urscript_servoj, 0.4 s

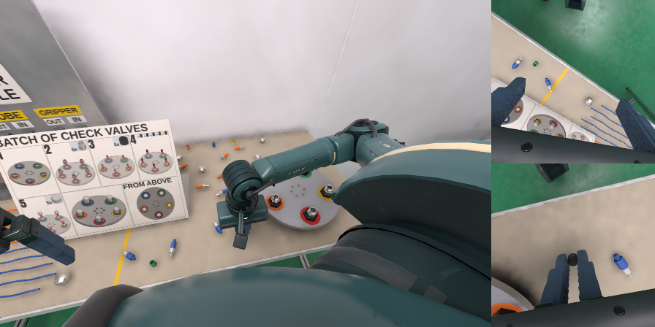R joints 57 52 -82 134 -117 91 -77, 291 -169 53, 0 0 -100, 38 93 0, 12. L joints 104 51 -83 132 -72 97 -97, 312 165 266, 0 0 -100, 0 100 0, 110. Torso joints 452. Base. Head -34 45. Camera 97 -46 533, 59 -40 -70, -56 -83 0
servoj([0.9914, 0.9119, -1.4295, 2.3443, -2.0459, 1.5807, -1.3492]) # right
rq_move(228) # right
servoj([1.8098, 0.8853, -1.4448, 2.2968, -1.2490, 1.6980, -1.6983]) # left
rq_move(0) # left
set_torso([0.452])
set_base([0.000, 0.000, 0.0000])
set_head([-0.5988, 0.7796])

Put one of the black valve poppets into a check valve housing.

servoj([1.0727, 1.0704, -1.3304, 2.4005, -1.8755, 1.6048, -1.4577]) # right
rq_move(234) # right
servoj([1.8103, 0.8841, -1.4447, 2.2968, -1.2486, 1.6982, -1.6971]) # left
